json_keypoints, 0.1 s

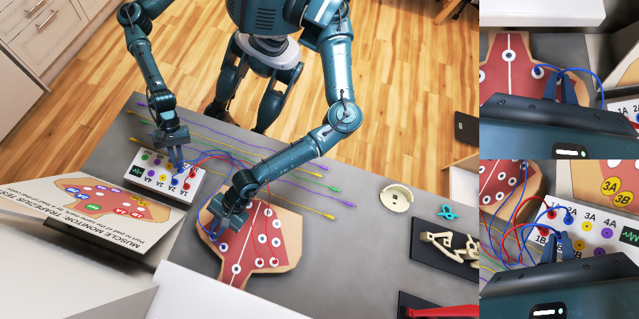R 588 64 876, 42 48 -77, 75 -66 0, 11. L 692 299 870, 64 -2 -77, -3 -100 0, 11. Base. Camera 747 370 1632, -36 -18 -92, -58 81 6
{"right": {"points": [537.3, 6.5, 968.2, 576.8, 74.5, 876.3, 599.8, 54.2, 876.2]}, "left": {"points": [615.6, 301.8, 961.8, 692.0, 284.1, 869.7, 692.9, 314.7, 869.6]}, "base": [0.0, 0.0, 0.000]}

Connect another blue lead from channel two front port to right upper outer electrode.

{"right": {"points": [537.8, 6.1, 961.9, 581.3, 70.6, 869.9, 596.3, 57.3, 869.9]}, "left": {"points": [615.2, 302.0, 955.8, 691.7, 289.6, 863.6, 692.3, 309.6, 863.6]}, "base": [-0.1, 0.0, 0.000]}
